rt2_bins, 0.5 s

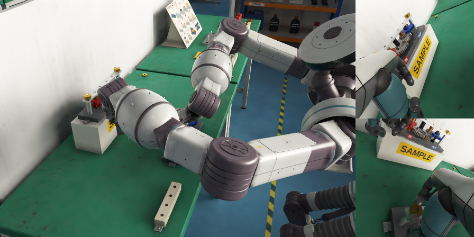R 648 221 96, 5 -2 -100, 85 -52 5, 12, tips 25 35 133, 26 78 136, 9 56 79. L 848 298 154, 5 -4 -100, -70 71 -7, 16, tips 24 -33 133, 26 -84 135, 9 -54 93. Base. Camera 266 1194 877, 30 -78 -55, -93 -36 0

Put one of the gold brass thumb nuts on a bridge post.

0 129 127 138 128 128 128 222 128 120 131 126 138 132 128 128 128 128 128 128 128 128 128 221 128 128 128 128 128 128 128 128 128 128 128 128
